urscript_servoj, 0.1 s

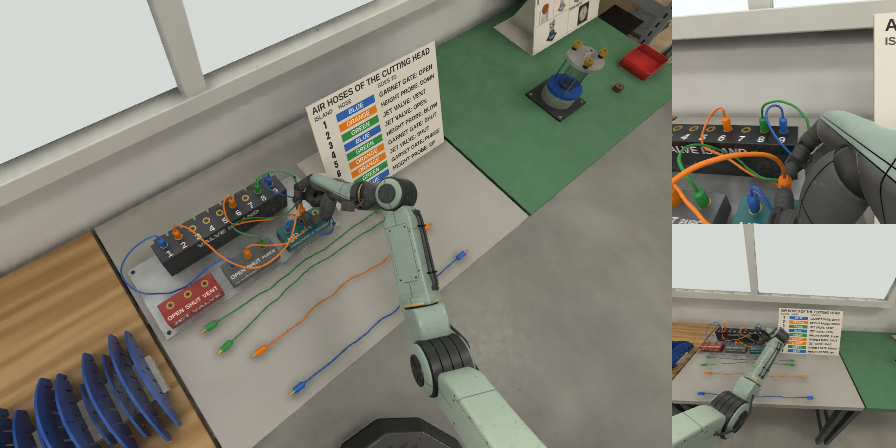R joints 19 39 69 42 -74 -2, 807 -48 89, 6 62 -78, 100 -6 4, 1, tips 22 41 128, 25 69 131, 8 54 75, -14 52 67. Torso joints 614. Base. Camera 384 187 948, 36 -30 -88, -52 -85 7
servoj([0.3234, 0.6775, 1.1981, 0.7315, -1.2976, -0.0306])
rq_move(253)
set_thumb([0.022, 0.041, 0.128])
set_index([0.025, 0.069, 0.131])
set_middle([0.008, 0.054, 0.075])
set_ring([-0.014, 0.052, 0.067])
set_torso([0.614])
set_base([0.000, 0.000, 0.0000])

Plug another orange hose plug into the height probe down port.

servoj([0.3241, 0.6655, 1.1738, 0.7472, -1.2627, -0.0566])
rq_move(255)
set_thumb([0.024, 0.050, 0.124])
set_index([0.026, 0.060, 0.126])
set_middle([0.008, 0.054, 0.076])
set_ring([-0.014, 0.052, 0.068])
set_base([0.000, 0.000, 0.0001])
